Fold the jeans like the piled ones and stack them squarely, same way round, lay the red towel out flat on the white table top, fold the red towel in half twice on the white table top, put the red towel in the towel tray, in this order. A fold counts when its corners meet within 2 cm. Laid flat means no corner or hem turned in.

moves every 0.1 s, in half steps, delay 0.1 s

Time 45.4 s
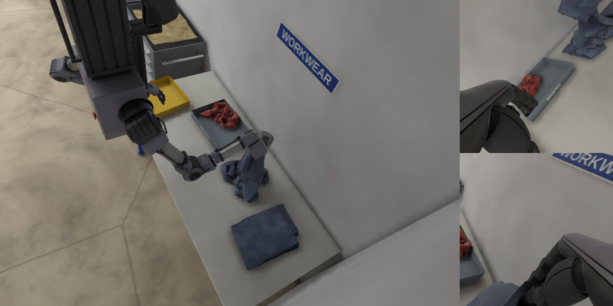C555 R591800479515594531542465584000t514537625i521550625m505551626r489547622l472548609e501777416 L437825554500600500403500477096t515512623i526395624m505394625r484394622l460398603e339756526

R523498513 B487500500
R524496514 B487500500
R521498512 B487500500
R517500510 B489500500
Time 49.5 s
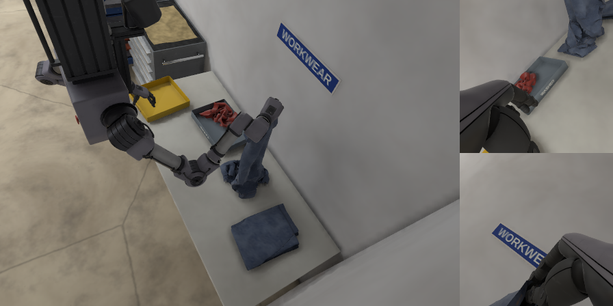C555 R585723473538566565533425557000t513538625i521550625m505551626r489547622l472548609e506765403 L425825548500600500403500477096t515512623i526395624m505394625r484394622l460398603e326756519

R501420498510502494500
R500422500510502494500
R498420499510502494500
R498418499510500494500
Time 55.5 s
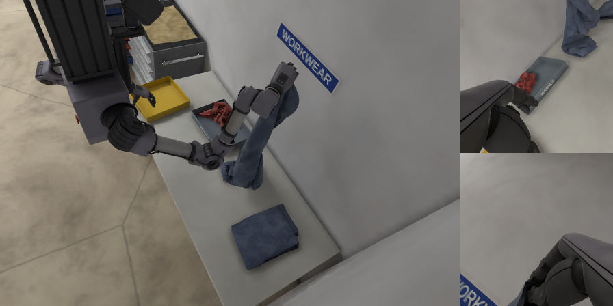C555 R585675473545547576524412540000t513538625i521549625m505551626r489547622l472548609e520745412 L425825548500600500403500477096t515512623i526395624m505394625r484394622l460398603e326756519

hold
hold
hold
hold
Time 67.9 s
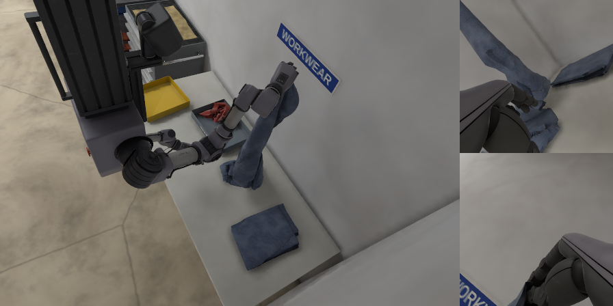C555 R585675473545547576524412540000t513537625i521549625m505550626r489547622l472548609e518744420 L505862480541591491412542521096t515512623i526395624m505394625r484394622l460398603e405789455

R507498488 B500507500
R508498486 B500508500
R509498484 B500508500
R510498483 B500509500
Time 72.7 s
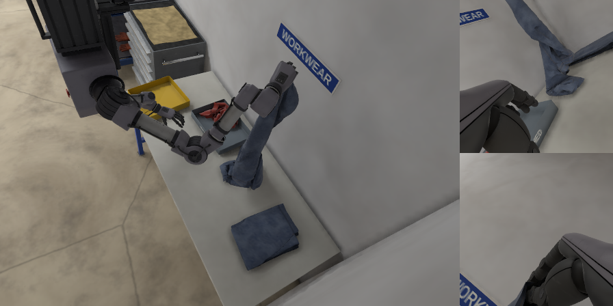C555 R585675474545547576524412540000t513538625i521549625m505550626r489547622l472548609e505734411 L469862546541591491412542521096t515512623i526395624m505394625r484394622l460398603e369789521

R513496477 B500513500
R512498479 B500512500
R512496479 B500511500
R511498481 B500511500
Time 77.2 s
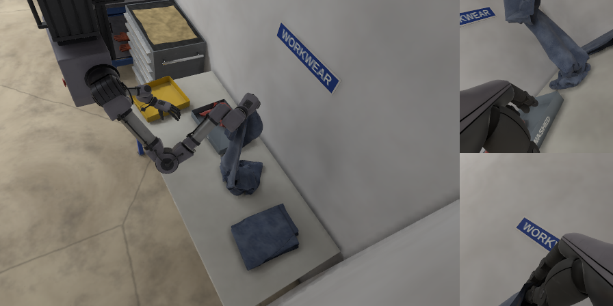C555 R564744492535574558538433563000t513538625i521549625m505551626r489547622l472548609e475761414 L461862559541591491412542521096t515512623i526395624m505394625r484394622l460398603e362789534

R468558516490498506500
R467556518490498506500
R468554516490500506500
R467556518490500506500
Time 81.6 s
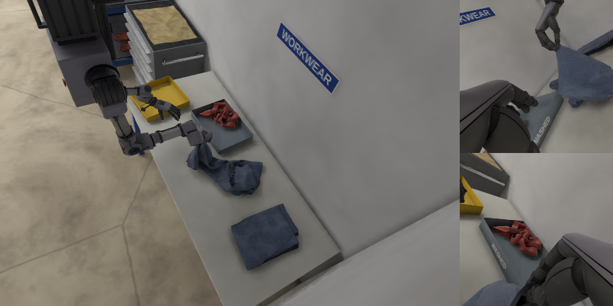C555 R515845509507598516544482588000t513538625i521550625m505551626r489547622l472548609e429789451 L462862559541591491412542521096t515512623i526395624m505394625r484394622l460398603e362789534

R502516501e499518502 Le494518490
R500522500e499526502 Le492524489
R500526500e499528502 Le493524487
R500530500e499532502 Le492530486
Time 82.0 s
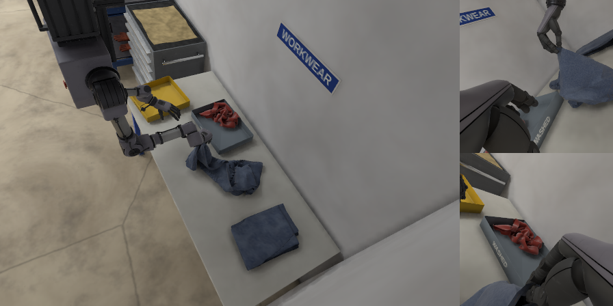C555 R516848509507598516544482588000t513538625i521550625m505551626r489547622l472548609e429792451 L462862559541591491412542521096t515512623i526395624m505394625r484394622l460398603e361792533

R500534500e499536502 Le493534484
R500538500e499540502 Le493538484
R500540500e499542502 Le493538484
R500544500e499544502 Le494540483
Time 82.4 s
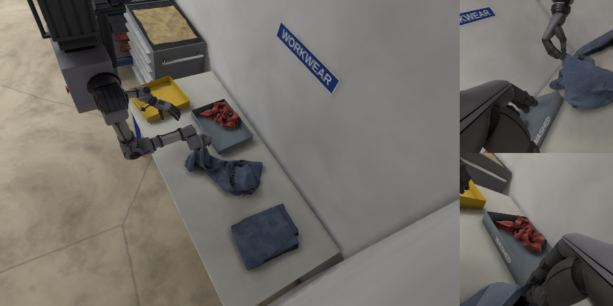C555 R516855509507598516544482588000t513538625i521550625m505551626r489547622l472548609e429799451 L462862559541591491412542521096t515512623i526395624m505394625r484394622l460398603e359798530

R500546500e499544502 Le495540484
R500544500e499542502 Le497540485
R500544500e500542500 Le499540486
R500540500e500542500 Le499540486
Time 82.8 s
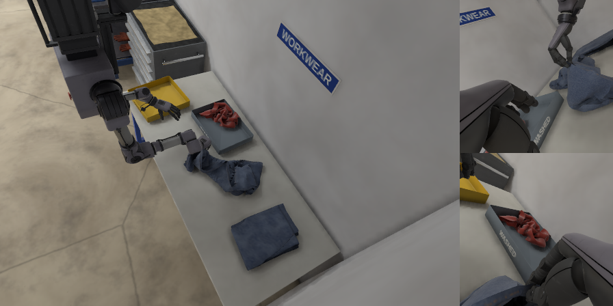C555 R515865509507598516544482588000t513538625i521550625m505551626r489547622l472548609e429809451 L462862559541591491412542521096t515512623i526395624m505394625r484394622l460398603e358807526

R500538500e499542502 Le501540487
R500536500e499540502 Le501536489
R500532500e499534502 Le501530489
R500528500e500526500 Le502524492
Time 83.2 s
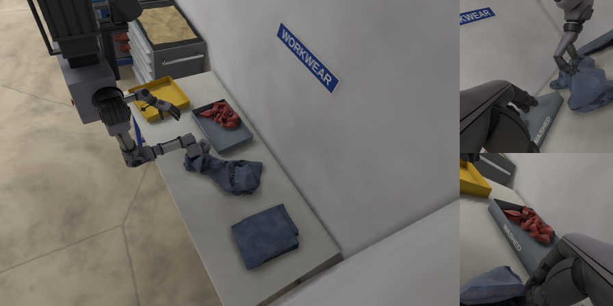C555 R515873509507598516544482588000t513538625i521550625m505551626r489547622l472548609e429817451 L461862559541591491412542521096t515512623i526395624m505394625r484394622l460398603e358815524

R500522500e500522500 L500502500e501520494
R500516500
R500510500e500510500 Le501510498
hold
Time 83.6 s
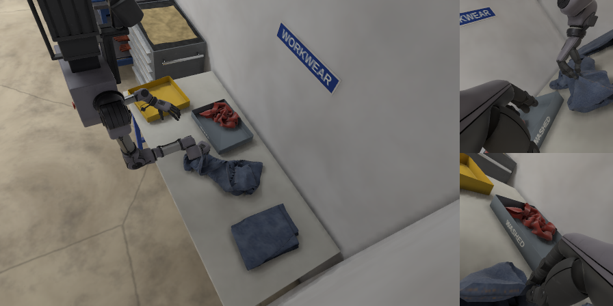C555 R515878509507598516544482588000t513538625i521550625m505551626r489547622l472548609e429822451 L461862559541591491412542521096t515512623i526395624m505394625r484394622l460398603e358819522

R500502500
hold
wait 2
Rt507538481i498479490m500490495r500501500l500501500
Rt504520491i500495497m500503498r499513502l498512503
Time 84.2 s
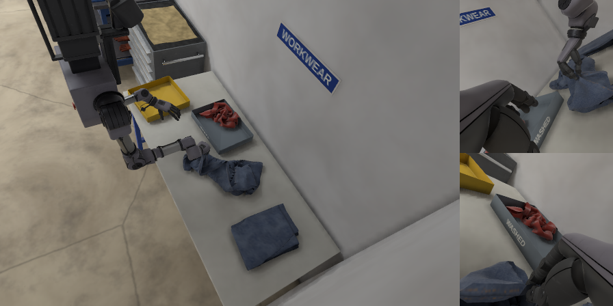C555 R515879509507598516544482588000t513538625i521550625m505551626r489547622l472548609e429822451 L461862559541591491412542521096t515512623i526395624m505394625r484394622l460398603e358820522

Rt502487500i502521502m500523501r497531503l494526503
Rt502466500i504539501m500535501r496540500l493533500
Rt502459500i503533499m500528500r498527498
Rt500474499i502521498m500515499l497513498
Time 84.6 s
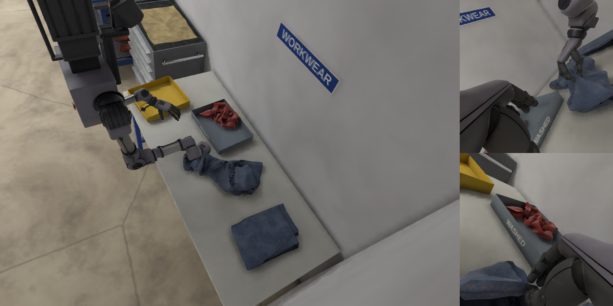C555 R515879509507598516544482588028t515528625i522569628m505572627r487575625l467573612e429822451 L461862559541591491412542521096t515512623i526395624m505394625r484394622l460398603e358820522

Rt500491499m500509499r499506499l498507498
Rl499506498
hold
Rt500501500i500501500
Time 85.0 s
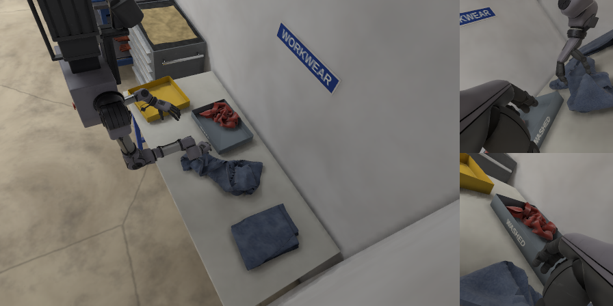C555 R515879509507598516544482588073t515502624i524590626m505590626r485590622l464586610e429822451 L461862559541591491412542521096t515512623i526395624m505394625r484394622l460398603e358820522

hold
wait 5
R502488492 L485494519500494504500
R502474485497500501500 L471486536500488512500
R501468482496500503500 L463482546501486514500
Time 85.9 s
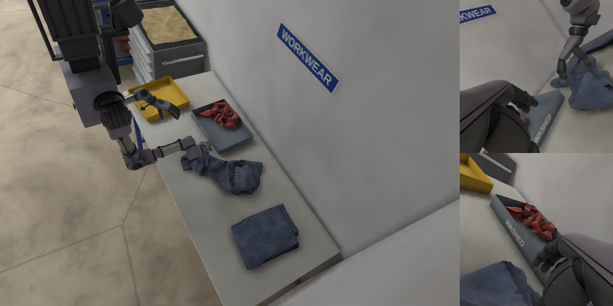C555 R516876508507599515544483588073t515503624i524591626m505591626r485591622l464586610e428823450 L458861563538592493410539518096t515512623i526395624m505394625r484394622l460398603e356820524

R504468481496500503500 L465482547501486514500
R504468481497500501500 L466484548501484514500
R503468483497500501500 L466482545501484514500
R501470482496500503500 L464482544501486514500
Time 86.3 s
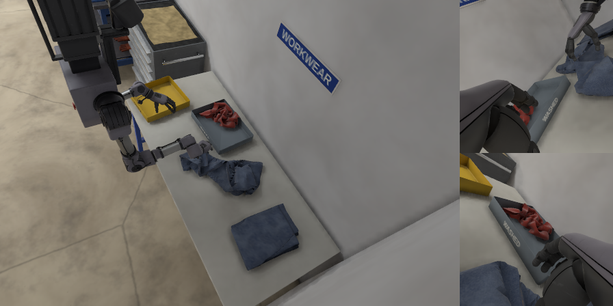C555 R516870505506599514544485588073t515503624i524591626m505591626r485591622l464586610e429823447 L452858571530595496405530509096t515512623i526395624m505394625r484394622l460398603e352820527

R504470481496500503500 L465482547501486514500
R504470481496500503500 L464482548501486514500
R503468483 L465484547499484513500
R501468482497500501500 L465484547501484514500
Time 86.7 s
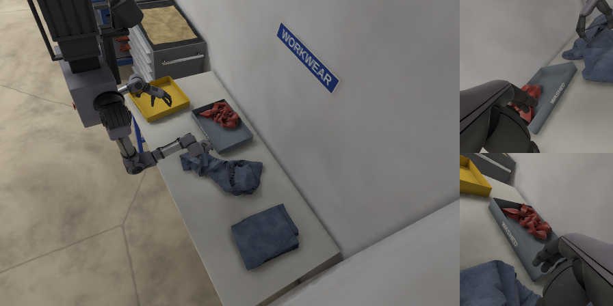C555 R516863500505599511544488589073t515503624i524591626m505591626r485591622l464586610e430822443 L443854582519598499402519498096t515512623i526395624m505394625r484394622l460398603e345820537

R501468482495500502500 L465484547501486514500
R503468483 L465484547501486514500
R503468486497500501500 L466486545501486514500
R501482489 L481490526
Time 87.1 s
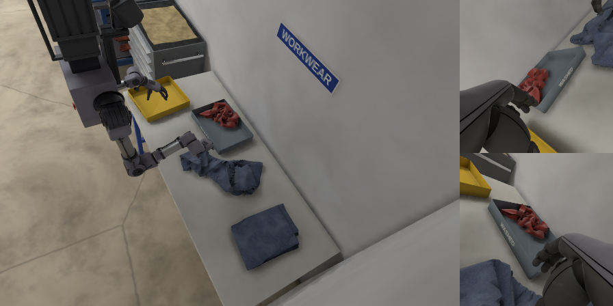C555 R517857497504600509545490589073t515503624i524591626m505591626r485591622l464586610e431822441 L436851591510599501401511488096t515512623i526395624m505394625r484394622l460398603e341819546

L492496509
hold
R500500500
hold
B502495500
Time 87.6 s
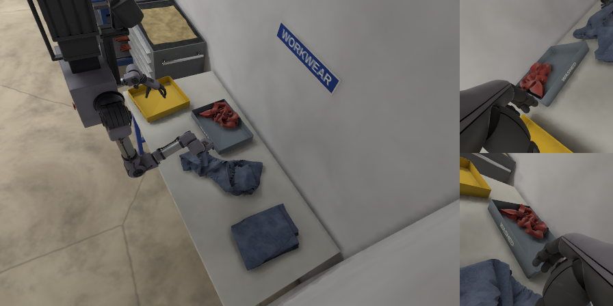C555 R517855496504600508545491589073t515503624i524591626m505591626r485591622l464586610e432822440 L434850593508600501401508486096t515512623i526395624m505394625r484394622l460398603e338818550

B506486500
B511476500
B516467500
B519459500
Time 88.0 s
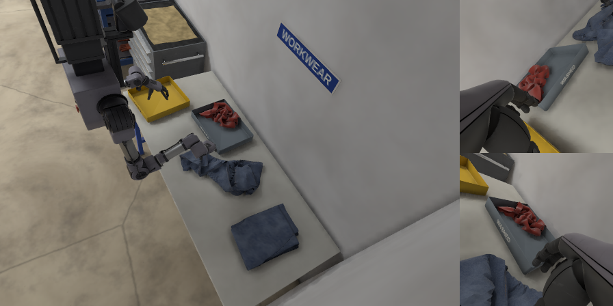C555 R523855492504600508545491589073t515503624i524591626m505591626r485591622l464586610e436822436 L440850589508600501401508486096t515512623i526395624m505394625r484394622l460398603e343818547

B522450500
B525445500
B527441500
L502500501 B528438500
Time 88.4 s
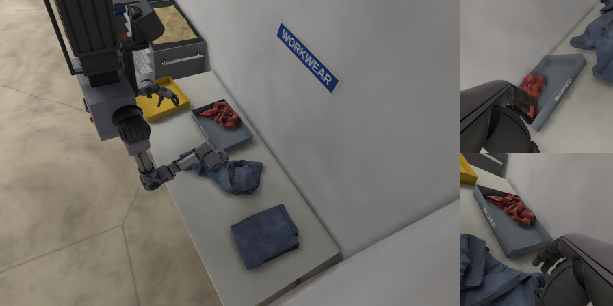C555 R541855477504600508545491589073t515503624i524591626m505591626r485591622l464586610e454822423 L459850575508600501401508486096t515512623i526395624m505394625r484394622l460398603e360818534

B529437500
B529437500
B528439501
B526443501
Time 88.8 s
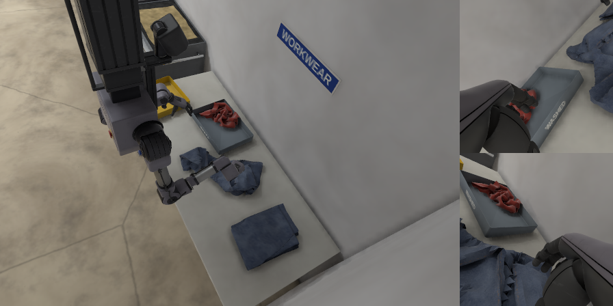C555 R565855460504600508545491589073t515503624i524591626m505591626r485591622l464586610e477822406 L483850557508600502401508486096t515512623i526395624m505394625r484394622l460398603e384818516

B524448500
B521454500
B517461500
B513471500
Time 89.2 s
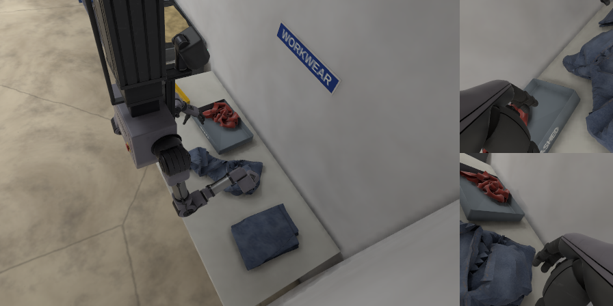C555 R584855446504600508544491589073t515503624i524591626m505591626r485591622l464586610e497822391 L501850543508600501401508486096t515512623i526395624m505394625r484394622l460398603e403818502

B509481500
B504491500
hold
hold
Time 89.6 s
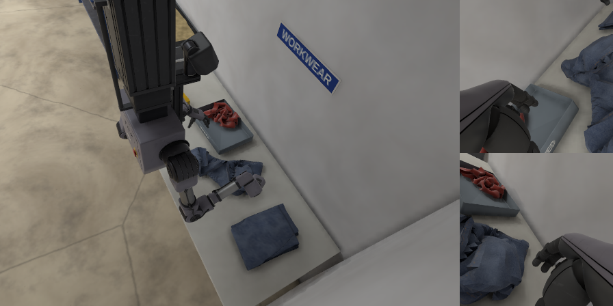C555 R590855442504600508544491589073t515503624i524591626m505591626r485591622l464586610e505822385 L508850539508600502401508486096t515512623i526395624m505394625r484394622l460398603e411818495

hold
hold
hold
hold
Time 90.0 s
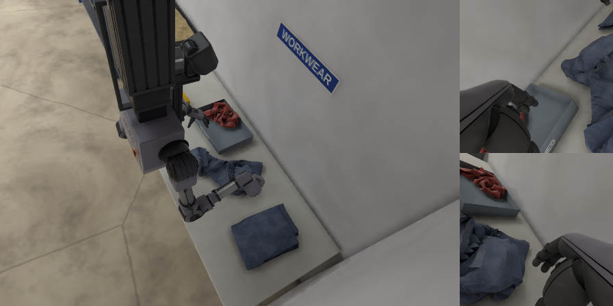C555 R589855442504600508544491589073t515503624i524591626m505591626r485591622l464586610e505822385 L507850539508600502401508486096t515512623i526395624m505394625r484394622l460398603e411818496

L510524483500510500500t500498501i500502501m500502500r500503500l500502501
L521550466500522500500t500495501i499505501m500506500r501506500l501504502
L527562456499528502500t500492501i499509501m500505500l501506503
L527562456501528503500t500493501i499505500m500505500r500505500l501505503
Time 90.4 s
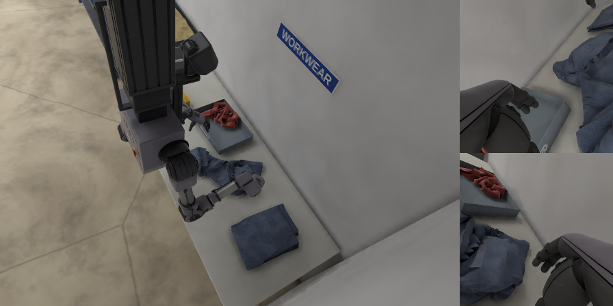C555 R589855442504600508544491589073t515503624i524591626m505591626r485591622l464586610e505822385 L510857534508600501400508496095t515508624i525399626m505398625r484398622l461401605e414819492

L527562456499528502500i500504500m500505500r500505500l500501500
L529560457500526500500t500496501i500501500m500501500l500502501
L528562458500524500500t500487501i500506501m500503500
L526562462500522500500t500501500i500499500m500501500
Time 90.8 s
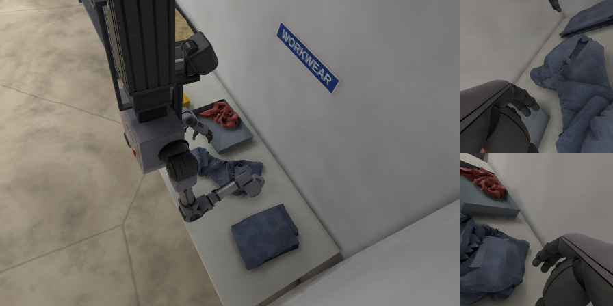C555 R589855442504600508544491589073t515503624i524591626m505591626r485591622l464586610e505822385 L516870525507600499402507516083t515501625i525404626m505402625r485403622l462406607e423821484

L520566468t500495500i500503500m500503500
L518570476500504500500t500506499i500498499m500501500
L516572479
L515568481
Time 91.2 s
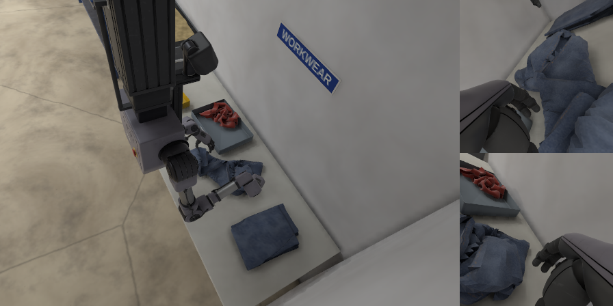C555 R589855442504600508544491589073t515503624i524591626m505591626r485591622l464586610e505822385 L520885519507600499403507524078t515499625i525406626m505404625r485404622l462406607e431822480

L510542487i500499500
L503514495
hold
hold
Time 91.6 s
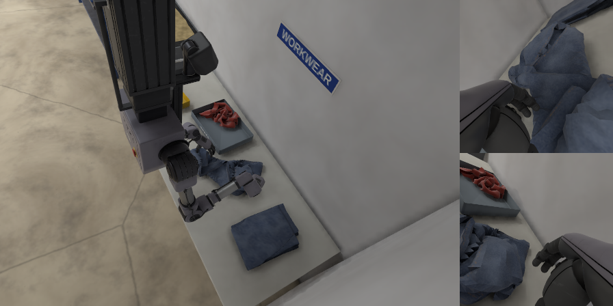C555 R589855442504600508544491589073t515503624i524591626m505591626r485591622l464586610e505822385 L522892517507600499403507524082t515502625i525404625m505404625r485404622l462406607e434822479

L500500500
L500504500
L500508500
L502512501
L502512501
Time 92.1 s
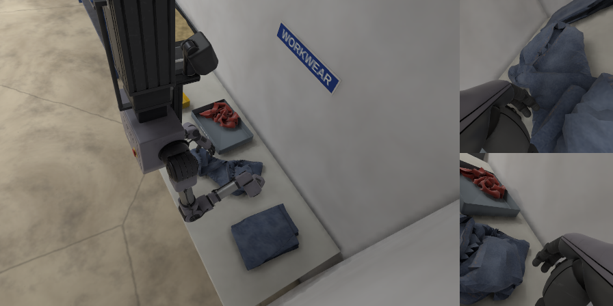C555 R589855442504600508544491589073t515503624i524591626m505591626r485591622l464586610e505822385 L522893517507600499403507524082t515502625i525404625m505404625r485404622l462406607e434822479

L499512502
L499512502
L500512500
L501512498
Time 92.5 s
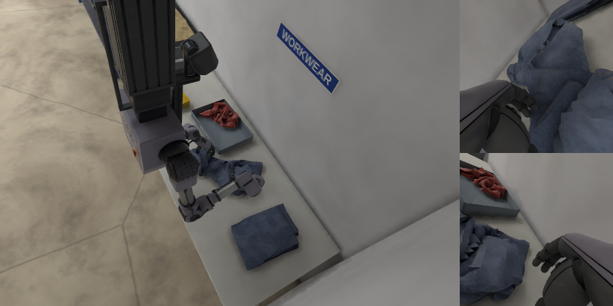C555 R589855442504600508544491589073t515503624i524591626m505591626r485591622l464586610e505822385 L522896517507600499403507524082t515502625i525404625m505404625r485404622l462406607e435822481

L501512498
L500512500
L500512500
L500512500t500501500
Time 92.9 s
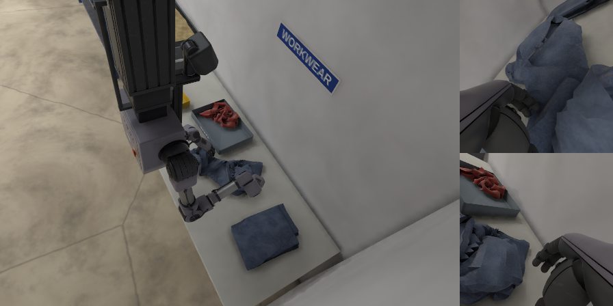C555 R589855442504600508544491589073t515503624i524591626m505591626r485591622l464586610e505822385 L522898517507600499403507524083t515502625i525404625m505404625r485404622l462406607e436822481

L500512500
hold
L499502502500502500500
hold
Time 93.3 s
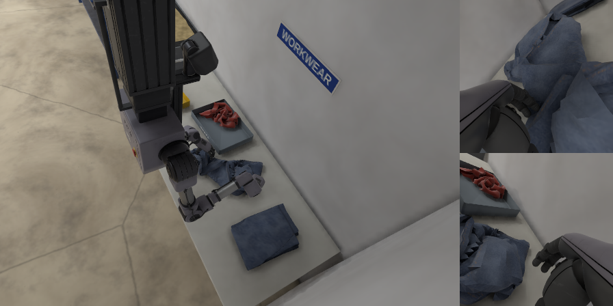C555 R589855442504600508544491589073t515503624i524591626m505591626r485591622l464586610e505822385 L522900517507600499403507524083t515503625i525404625m505404625r485404622l462406607e436823481

hold
Lt499499500i500502500m500502500r500502500l500501501
L500502500t499496500i499506500m500505500r500505500l501504502
Ll501503501
Lt500496500i499506500m500505500r500505500
